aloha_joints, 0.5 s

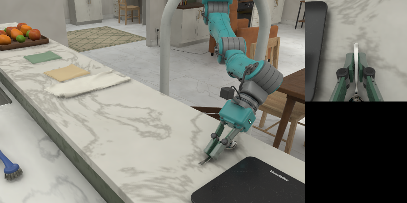R joints -3 75 27 -38 -68 -129, 1263 -86 1070, 54 -54 -64, -71 -71 0, 7. Camera 1837 -178 1479, -89 -9 -44, -10 100 0
[-0.048, 1.303, 0.472, -0.661, -1.182, -2.243, 0.07]

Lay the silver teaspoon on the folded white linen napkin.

[-0.045, 1.295, 0.525, -0.649, -1.216, -2.275, 0.00]
